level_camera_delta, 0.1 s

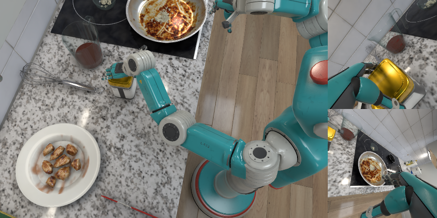R 154 581 489, 0 100 0, -54 0 84, 63, tips 10 -8 81, 14 69 82, 3 70 83, -8 70 80, -19 69 68. L -136 763 422, 2 99 11, 98 0 -19, 63, tips 12 10 80, 15 -81 77, 2 -79 78, -10 -78 75, -25 -83 55. Camera 877, 0 93 37, 100 0 0

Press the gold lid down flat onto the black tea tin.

R501500500500500500500 L501508500t499479504i500507504m500507502r501508503l500500499
